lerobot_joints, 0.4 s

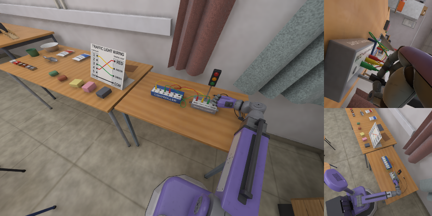R joints 13 95 45 73 -83 -158, 663 74 92, 81 46 -37, -49 87 3, 0, tips 18 35 103, 19 58 104, 7 34 77, -8 30 70, -17 31 63. Torso joints 392. Base. Head 23 49. Camera 28 201 610, 61 26 -75, 39 -92 0
{"j1.pos": 12.5, "j2.pos": 94.9, "j3.pos": 44.6, "j4.pos": 73.1, "j5.pos": -82.8, "j6.pos": -157.7, "grip.pos": 0, "thumb_x.pos": 18.3, "thumb_y.pos": 35.0, "thumb_z.pos": 103.3, "index_x.pos": 18.8, "index_y.pos": 58.3, "index_z.pos": 104.1, "middle_x.pos": 6.6, "middle_y.pos": 33.7, "middle_z.pos": 77.0, "ring_x.pos": -8.0, "ring_y.pos": 29.5, "ring_z.pos": 70.4, "little_x.pos": -16.9, "little_y.pos": 30.7, "little_z.pos": 62.6, "t1.pos": 392.4, "forward.pos": 0.0, "left.pos": 0.0, "turn_left.pos": 0.0, "pan.pos": 23.0, "tilt.pos": 48.6}

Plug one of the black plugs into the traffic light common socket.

{"j1.pos": 12.8, "j2.pos": 94.0, "j3.pos": 39.1, "j4.pos": 74.0, "j5.pos": -81.9, "j6.pos": -161.5, "grip.pos": 0, "thumb_x.pos": 17.9, "thumb_y.pos": 36.6, "thumb_z.pos": 102.5, "index_x.pos": 19.2, "index_y.pos": 56.3, "index_z.pos": 102.5, "middle_x.pos": 6.6, "middle_y.pos": 33.6, "middle_z.pos": 77.3, "ring_x.pos": -8.3, "ring_y.pos": 29.4, "ring_z.pos": 69.1, "little_x.pos": -16.7, "little_y.pos": 30.8, "little_z.pos": 63.8, "t1.pos": 392.4, "forward.pos": 0.0, "left.pos": 0.0, "turn_left.pos": 0.0, "pan.pos": 22.9, "tilt.pos": 48.6}
